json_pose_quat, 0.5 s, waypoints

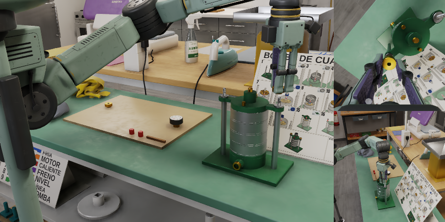R 601 -460 246, 0 0 -100, 68 73 0, 27. Base. Camera -210 -719 495, 75 55 -36, 58 -81 -4
{"arm": {"position": [0.601, -0.460, 0.246], "rotation": [0.001, -0.366, -0.931, -0.002], "gripper": 0.027}, "base": [0.000, 0.000, 0.000]}

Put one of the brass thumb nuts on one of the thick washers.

{"arm": {"position": [0.604, -0.463, 0.230], "rotation": [-0.001, -0.367, -0.930, -0.002], "gripper": 0.019}}
